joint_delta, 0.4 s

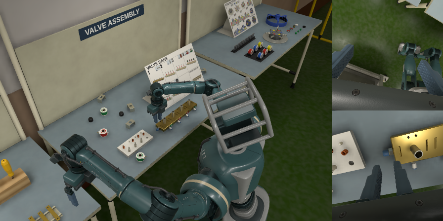R joints 87 44 -81 89 88 -97 58, 511 -238 914, 0 0 -100, -24 -97 1, 22. L joints -9 136 19 78 134 -103 5, 395 427 1189, 0 0 -100, 0 -100 0, 110. Torso joints 322. Base. Camera -115 796 2039, 36 -66 -66, -88 -48 0

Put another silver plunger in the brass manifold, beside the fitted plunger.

R497318500388484503564500 L501499499502500501501500 T501 B500500500
